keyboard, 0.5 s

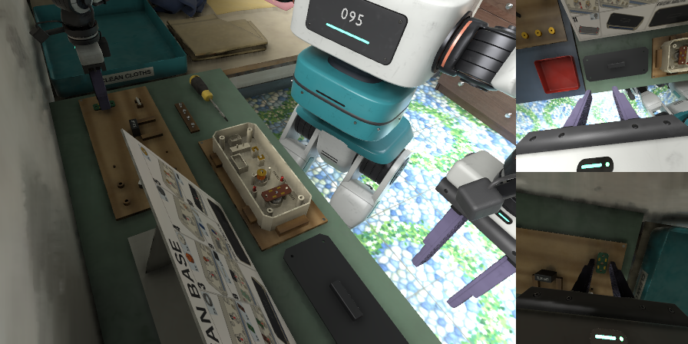R -355 564 730, 0 100 0, -47 0 88, 36. L 273 394 194, 0 100 0, -47 0 88, 50. Base. Camera 583, 7 74 67, 100 -9 0

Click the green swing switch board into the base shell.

R> f5
